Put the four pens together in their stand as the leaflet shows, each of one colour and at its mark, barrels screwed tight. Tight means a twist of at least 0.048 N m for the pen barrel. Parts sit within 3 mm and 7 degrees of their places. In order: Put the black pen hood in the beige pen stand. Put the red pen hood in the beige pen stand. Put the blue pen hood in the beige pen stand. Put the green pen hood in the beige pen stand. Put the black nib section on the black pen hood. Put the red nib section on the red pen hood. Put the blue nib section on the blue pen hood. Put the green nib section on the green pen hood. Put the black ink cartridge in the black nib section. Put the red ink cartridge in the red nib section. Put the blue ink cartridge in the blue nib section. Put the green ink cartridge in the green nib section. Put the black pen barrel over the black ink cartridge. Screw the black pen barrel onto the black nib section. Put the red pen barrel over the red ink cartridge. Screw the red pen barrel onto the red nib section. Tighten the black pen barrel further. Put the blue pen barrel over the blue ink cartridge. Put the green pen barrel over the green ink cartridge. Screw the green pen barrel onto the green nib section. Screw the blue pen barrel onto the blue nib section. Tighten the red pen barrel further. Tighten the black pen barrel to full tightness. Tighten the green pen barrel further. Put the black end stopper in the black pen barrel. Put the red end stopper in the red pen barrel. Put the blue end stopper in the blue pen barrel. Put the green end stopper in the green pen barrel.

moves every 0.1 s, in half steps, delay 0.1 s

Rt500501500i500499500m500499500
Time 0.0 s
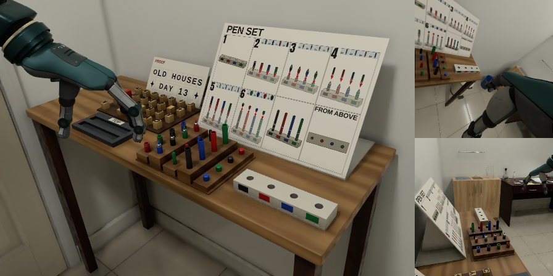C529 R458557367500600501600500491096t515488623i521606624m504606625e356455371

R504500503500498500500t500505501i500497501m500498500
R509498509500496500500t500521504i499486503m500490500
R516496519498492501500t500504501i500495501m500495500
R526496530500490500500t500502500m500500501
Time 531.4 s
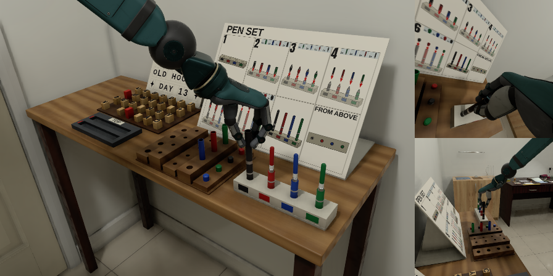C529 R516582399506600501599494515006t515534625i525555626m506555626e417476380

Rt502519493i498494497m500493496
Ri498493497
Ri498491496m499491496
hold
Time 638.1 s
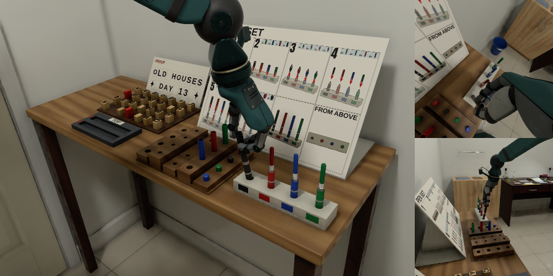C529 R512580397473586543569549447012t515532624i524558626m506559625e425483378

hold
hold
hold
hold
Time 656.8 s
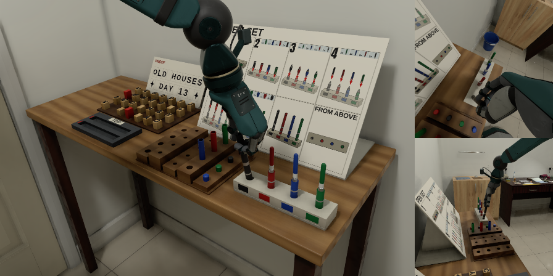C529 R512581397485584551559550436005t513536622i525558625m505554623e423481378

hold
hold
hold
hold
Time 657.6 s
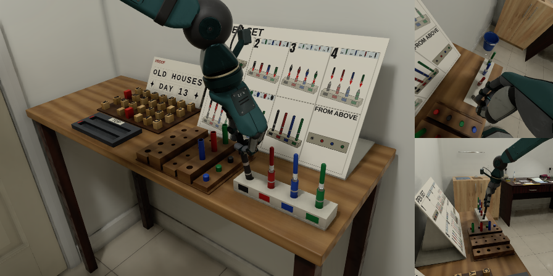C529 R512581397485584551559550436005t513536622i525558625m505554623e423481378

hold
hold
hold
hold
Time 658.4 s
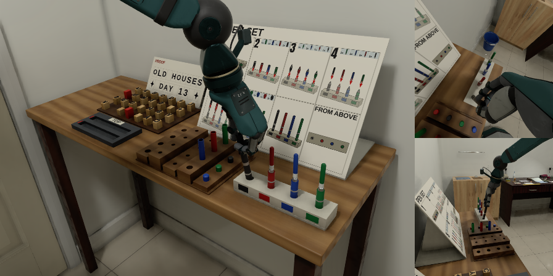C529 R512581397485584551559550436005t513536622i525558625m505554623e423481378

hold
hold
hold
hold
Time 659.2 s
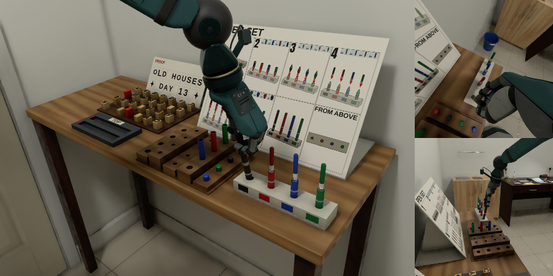C529 R512581397485584551559550436005t513536622i525558625m505554623e423481378

hold
hold
hold
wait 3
R504504503499502512500
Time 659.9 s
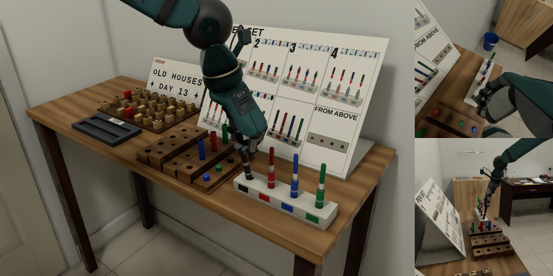C529 R512581397485584551559550436005t513536622i525558625m505554623e423481378

R510500506498500519500
R517500507498500523500
R519500506498500523500
R521500506498502523500
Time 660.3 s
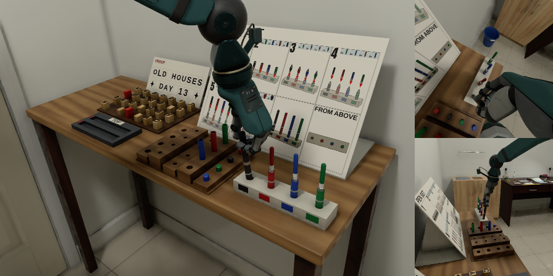C529 R514581398477583551554554436005t513536622i525558625m505555624e427486378

R519500506497502521500
R511500504498500514500
hold
R498500501
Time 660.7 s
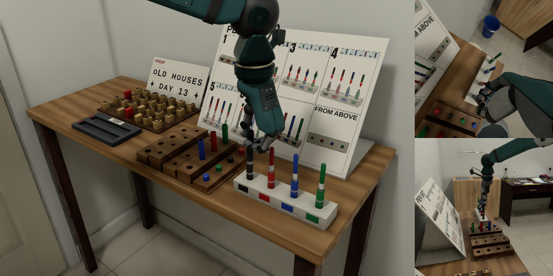C529 R517581399466580549546560435006t513536622i525559625m505555624e434495379

hold
hold
Rt503509498i497492498m500498499
Rt503501500i499500499m501504500
Rt502492502i499507500m501512502
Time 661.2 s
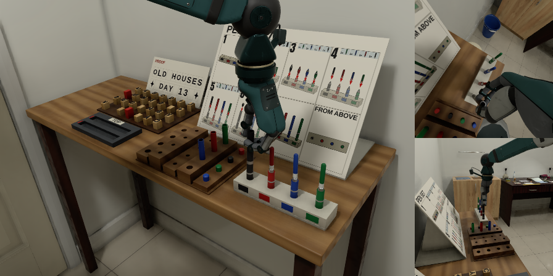C529 R517581399466580549546560435006t513536623i525559626m505555624e434496380

Rt502489502i499510500m501514502
Rt501489501i499509500m501514502
Rt500494501i499507500m501512502
Rt500498500i498504500
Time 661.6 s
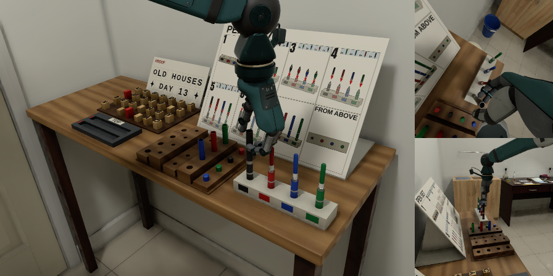C529 R517581399465580549546560435029t515525624i525569625m506569625e434496380

Ri499500500m500499500
R502498499500492500500i500498500
R504498500500478500500
R504498500500466500500
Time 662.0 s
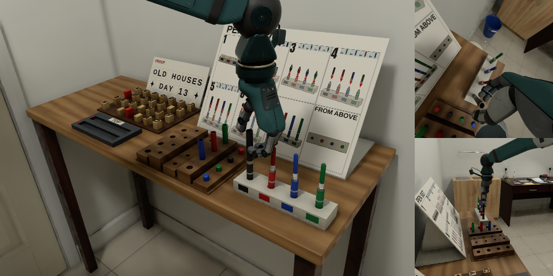C529 R517581399463580548548560436031t515524624i524570625m506570625e434496380

R504498503500460500500
R502500504500460500500
R502500504500460500500
R502500504500462500500
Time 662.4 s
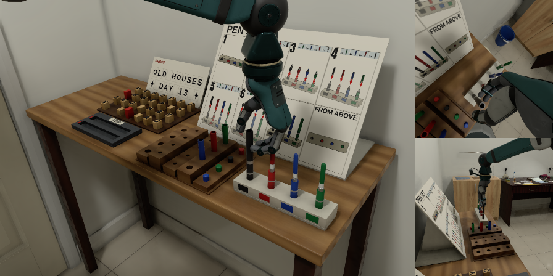C529 R517580399452580536564560452030t515524624i524569625m506570625e436499380

R502500504500462500500
R502500504500460500500
R502500504500460500500
R502500504500460500500
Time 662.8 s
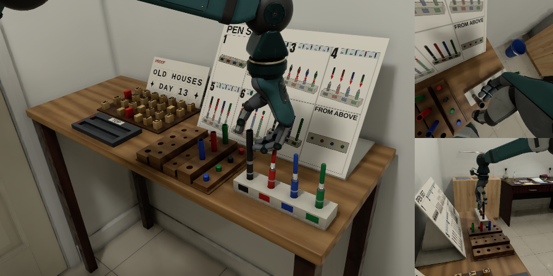C529 R517580399443580521575560472030t515524624i524569625m506570625e437502381

R502500504500460500500
R502500504500460500500
R502500504500462500500
R503500505500462500500
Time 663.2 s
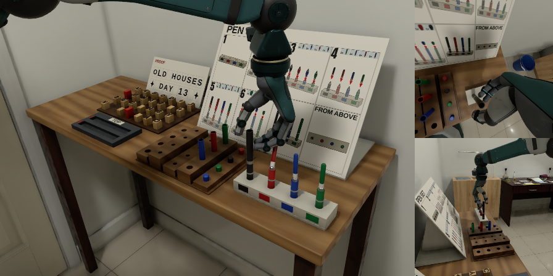C529 R517580399440580504579560494030t515524624i524569625m506569625e439505382

R501500506500460500500
R499500507500460500500m501501500
R499502507500460500500
R499502507500460500500
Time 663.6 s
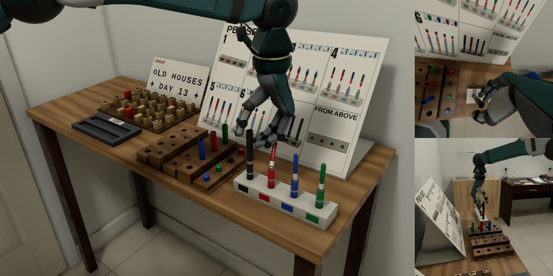C529 R517580399442580486578560519029t515524624i524569625m506567625e439507383

R500504504500460500500m501503501
R499500503500460500500m500501500
R497500504500460500500
R497500504500460500500
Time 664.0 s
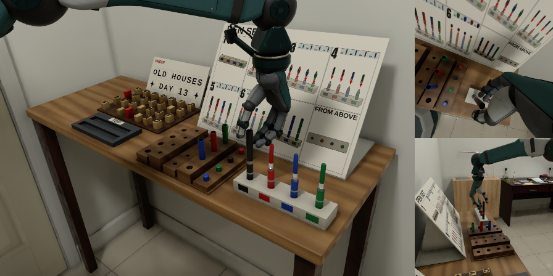C529 R517580399449580469569560541030t515524624i524569625m507570625e440508385

R497500504500462500500
R495500503500462500500
R495500504500460500500
R497500504500460500500
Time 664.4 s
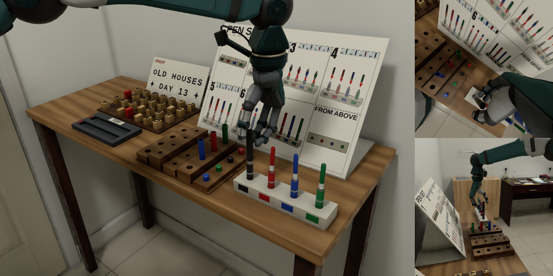C529 R517580399459580456555560558030t515524624i524569625m507570625e439507386

R499498503500462500500
R496498502500462500500
R495500503500460500500
R496500502500468500500
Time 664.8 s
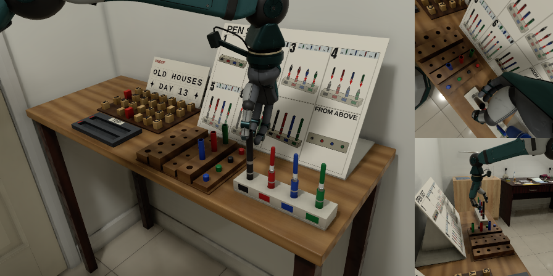C529 R517580400473580446536560571030t515524624i524569625m507570625e438506387

hold
hold
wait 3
Rt500505500i500495500m500495500
hold
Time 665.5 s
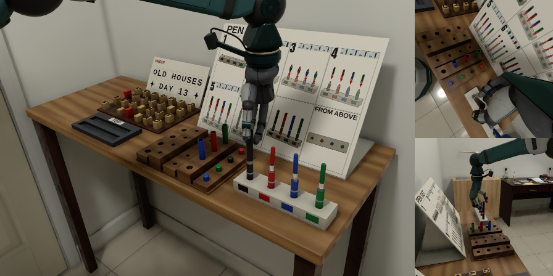C529 R517580400477580445531560574030t515524624i524569625m507570625e438505387

Rt500505500i500495500m500495500
Rt500504500i500495500m500495500
Rt500504500i500495500m500495500
Rt500499500i500495500m499500500
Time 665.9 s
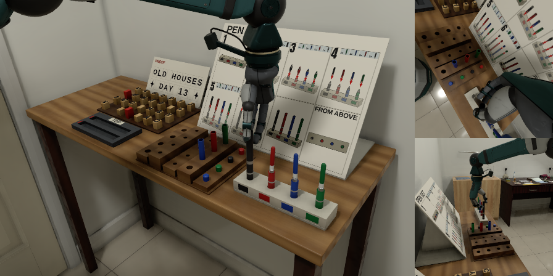C529 R517580400477580445531560574019t515530624i524563625m507564625e438505387

Ri500494500
Ri500494500
Rt500505499i499499499m500498499
Rt501509498i499499499m500496499
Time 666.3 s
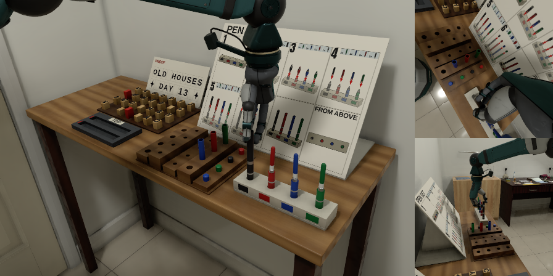C529 R517580400477580445531560574017t515528625i524556626m506564625e438505387

Rt501508498
Ri499497499m500495499
Rt500507498i499496498m500494498
Rt500507498
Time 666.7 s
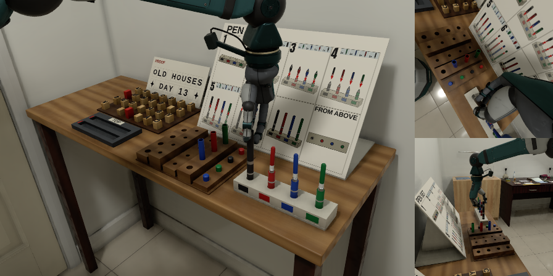C529 R517580400477580445532560574014t516532624i524558625m506564626e438505387

Rt500508498
R495500498501500497500
R488502497503500492500
R481504498503500488500
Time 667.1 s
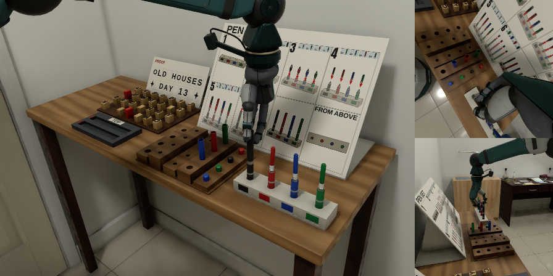C529 R517580400478580445532559574013t516532624i524557625m506563625e437504387

R481504498503498483500
R480504496503498483500t499510498m500494498
R480504496503500483500t499511497i499496499m500493498
R485504496503500488500t500512497
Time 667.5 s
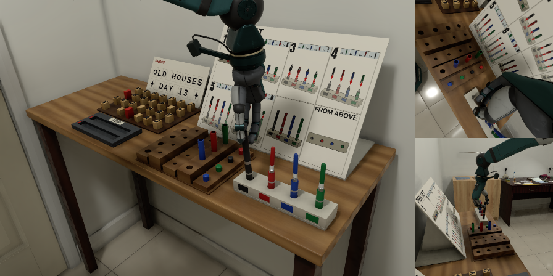C529 R514581400488584447538553575013t516532624i523557624m506562625e430492386

R491504495
Rt500511497m500493497
hold
hold
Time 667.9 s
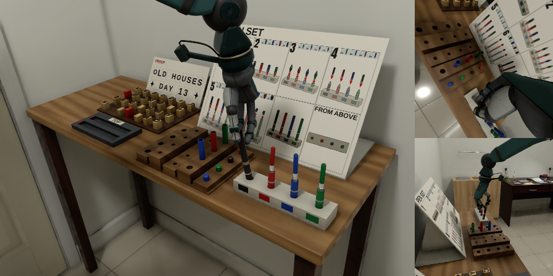C529 R512581399493585448541550576012t515532624i523557625m506563625e427487385

hold
R496504495501500497500
R491506495501500493500
Rt501512497m501494498
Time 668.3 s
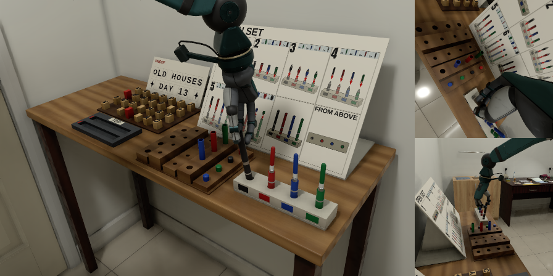C529 R512581399495586448542549576012t515532624i523556625m505563625e425486385

R494504496
hold
hold
hold
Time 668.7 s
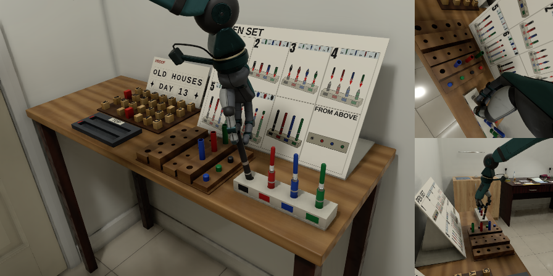C529 R511581399497586449543547577012t516533624i524557625m506563625e425485385

R494506496501500497500
R490506494501500493500
R490506494
hold
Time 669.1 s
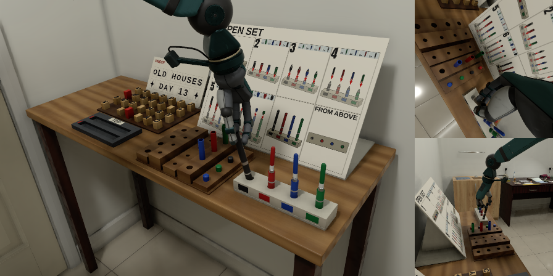C529 R510581399501586450545545577011t516534624i524557625m506564625e423482384

hold
hold
hold
R496508495500500500500
R493508495
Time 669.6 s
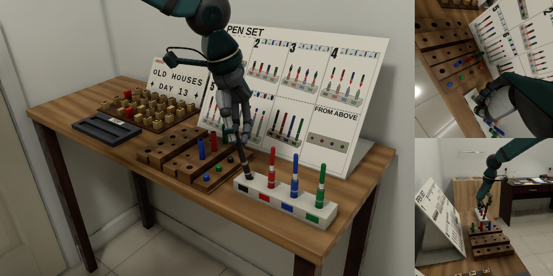C529 R510581399501586450546544577011t516534624i524557625m506563625e422482384

R493508495500500500500
hold
hold
hold
hold
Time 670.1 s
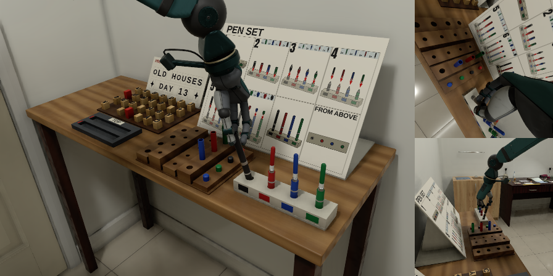C529 R510581399502587450546543577011t516534624i524557625m506563625e422481384

R497508495504514505500
R497508495507530505500
R499506494510536506500
R498508492509536505500
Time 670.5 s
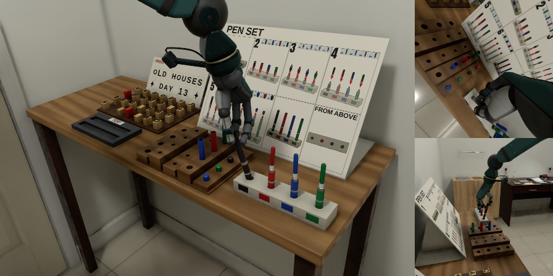C529 R510581399495588454556541572011t515534624i523557625m506564625e422482384

R496508493509536505500
R496508491510536506500
R496510491510538506500
R494510492510538506500
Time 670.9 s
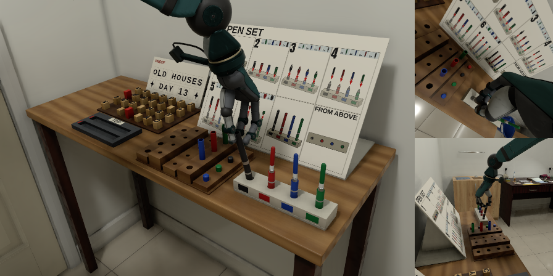C529 R511581399484592463572536559009t515537623i523555624m506566625e423482383

R491510491510536506500
R491510491510536506500
R491510491510536506500
R491512491511536508500
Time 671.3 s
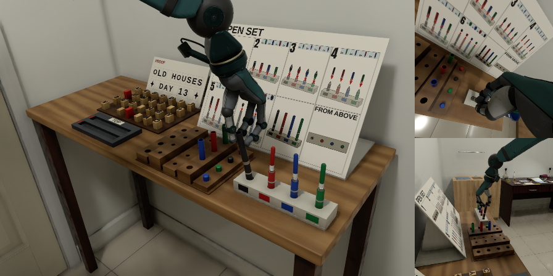C529 R511581399475594476585533542007t516540623i523554624m507568626e423482382

R491510491511536508500
R491510491510536506500
R491512491508528507500t500502499
R489512492505518506500t500497500i501502501m499491498
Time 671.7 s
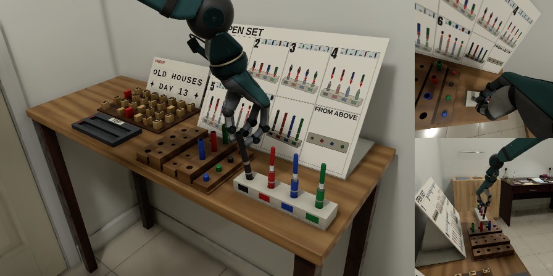C529 R511581399470595490592532522006t516540622i523553624m507569626e423482381

R500498500499496498500
R498498501
Rm499490498
Rt500503499i500500499
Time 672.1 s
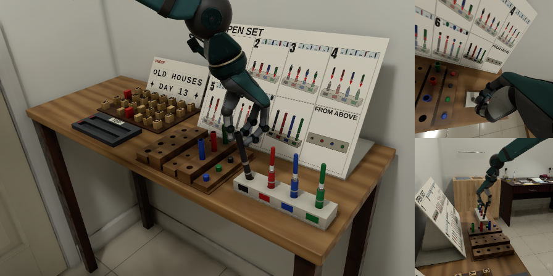C529 R511580399471595490593531522010t516536623i524555625m507566626e422481381

Rt500505499i499499499
Rt500506498
Rt500507498i500498500m499492497
Rt500507498i500498500m499491497
Rt500508498
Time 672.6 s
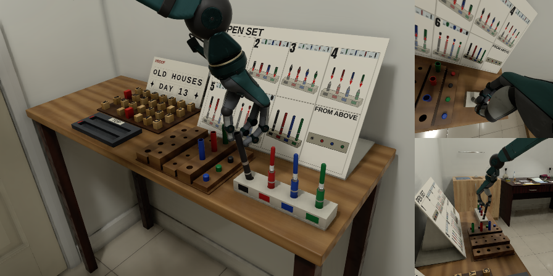C529 R511580399471595490593531522008t516537623i523554624m506566626e422481381

hold
Rm500490496
hold
hold
hold
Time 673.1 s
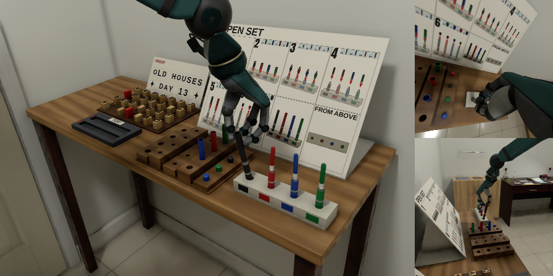C529 R511580399471595490593531522006t516538623i523553624m507566626e422481381

hold
hold
hold
hold
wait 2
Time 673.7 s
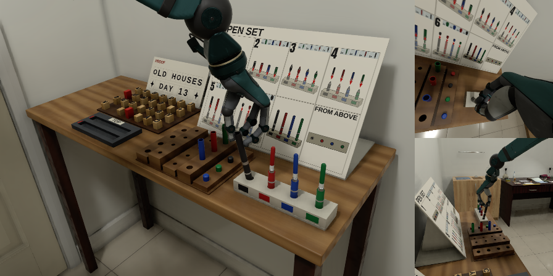C529 R511580399471595490593531522006t516538623i523553624m507566626e422481381

hold
hold
hold
Rt498506498
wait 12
Rt498507497m500491497
hold
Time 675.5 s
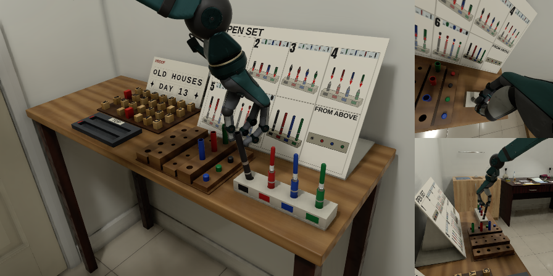C529 R511580399471595490593531522006t516538623i523553624m507566626e422481381

hold
hold
hold
hold
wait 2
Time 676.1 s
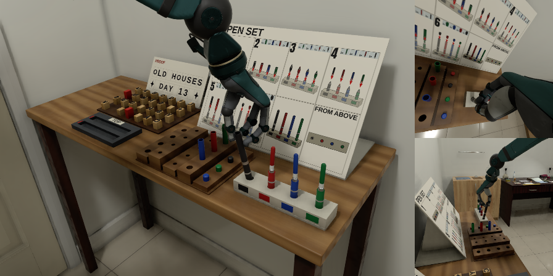C529 R511580399471595490593531522006t516538623i523553624m507566626e422481381

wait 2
R504504498498500514500
R508508498495502527500
R513508500494502529500
R516506501497500526500t500507498m499490497
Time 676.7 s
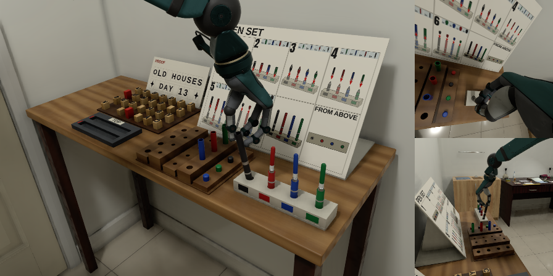C529 R512580399464592489590538522007t516537623i523553624m507565626e426485382

R517504503496500524500
R517504503495500522500
R519502502497500521500
R517502503497500521500
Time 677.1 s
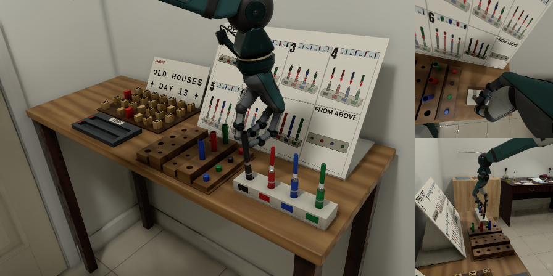C529 R515580400450585487583552520008t517536623i523553624m506564625e434496383

R510502502
hold
hold
R497500499
